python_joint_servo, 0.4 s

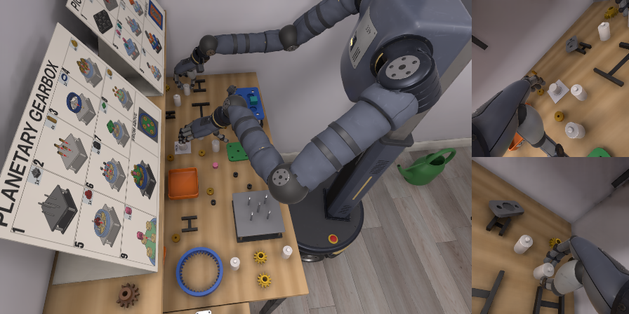R joints 36 13 -27 65 13 -58 21, 676 -186 842, 0 0 -100, 100 0 0, 23, tips 15 25 125, 24 64 126, 7 62 126, -10 40 66, -22 39 59. L joints 51 34 -79 99 21 -69 73, 549 110 873, 0 0 -100, -100 0 0, 96, tips 16 30 113, 21 -123 113, 4 -124 115, -12 -124 110, -29 -119 90. Torso joints 789. Base. Camera 399 740 1710, 3 -56 -83, -99 -10 3
right.servo_j([0.622, 0.223, -0.475, 1.133, 0.219, -1.018, 0.372])
right.gripper.move(0.023)
right.move_thumb(0.015, 0.025, 0.125)
right.move_index(0.024, 0.064, 0.126)
right.move_middle(0.007, 0.062, 0.126)
right.move_ring(-0.010, 0.040, 0.066)
right.move_little(-0.022, 0.039, 0.059)
left.servo_j([0.890, 0.595, -1.380, 1.733, 0.368, -1.209, 1.270])
left.gripper.move(0.096)
left.move_thumb(0.016, 0.030, 0.113)
left.move_index(0.021, -0.123, 0.113)
left.move_middle(0.004, -0.124, 0.115)
left.move_ring(-0.012, -0.124, 0.110)
left.move_little(-0.029, -0.119, 0.090)
torso.move(0.789)
base.move(0.000, 0.000, 0.000)

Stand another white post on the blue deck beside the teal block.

right.servo_j([0.598, 0.250, -0.469, 1.293, 0.233, -1.145, 0.379])
right.gripper.move(0.005)
right.move_thumb(0.016, 0.041, 0.121)
right.move_index(0.023, 0.056, 0.124)
right.move_middle(0.006, 0.058, 0.123)
right.move_ring(-0.010, 0.040, 0.063)
right.move_little(-0.021, 0.040, 0.057)
left.servo_j([0.890, 0.595, -1.380, 1.734, 0.367, -1.210, 1.271])
left.move_thumb(0.015, 0.030, 0.113)
left.move_little(-0.029, -0.120, 0.090)
